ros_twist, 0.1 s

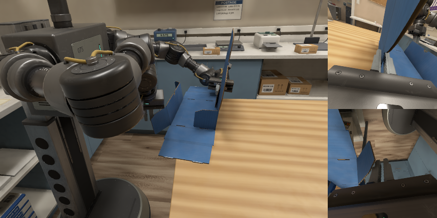R 361 -96 51, -10 42 -90, -97 -22 0, 8. L 623 126 60, -13 -99 1, -99 14 7, 8. Base. Camera 533 -710 413, -16 87 -46, 99 16 -4

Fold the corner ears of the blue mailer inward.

right_twist: {linear: {x: 0.071, y: -0.066, z: 0.012}, angular: {x: 0.00, y: 0.01, z: -0.34}}
right_gripper: {position: 0.014}
left_twist: {linear: {x: 0.000, y: 0.000, z: 0.000}, angular: {x: 0.00, y: 0.00, z: 0.00}}
left_gripper: {position: 0.005}
cmd_vel: {linear: {x: 0.000, y: 0.000}, angular: {z: 0.00}}
